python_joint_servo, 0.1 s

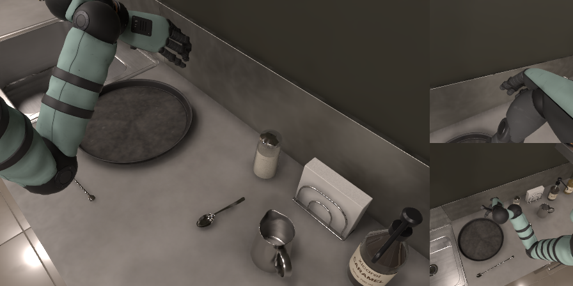R joints -17 14 130 -70 -111 131, 453 168 292, 39 36 -85, 72 -69 4, 96, tips 15 -12 123, 26 105 124, 5 106 125, -16 106 122, -40 102 103. Torso joints 480. Camera 73 -433 733, 46 50 -74, 75 -67 2
arm.servo_j([-0.293, 0.237, 2.267, -1.220, -1.938, 2.283])
arm.gripper.move(0.096)
arm.move_thumb(0.015, -0.012, 0.123)
arm.move_index(0.026, 0.105, 0.124)
arm.move_middle(0.005, 0.106, 0.125)
arm.move_ring(-0.016, 0.106, 0.122)
arm.move_little(-0.040, 0.102, 0.103)
torso.move(0.480)

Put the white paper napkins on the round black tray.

arm.servo_j([-0.238, 0.228, 2.275, -1.161, -1.893, 2.143])
arm.gripper.move(0.092)
arm.move_thumb(0.015, -0.005, 0.124)
arm.move_index(0.025, 0.098, 0.125)
arm.move_middle(0.005, 0.099, 0.125)
arm.move_ring(-0.015, 0.099, 0.122)
arm.move_little(-0.039, 0.097, 0.106)
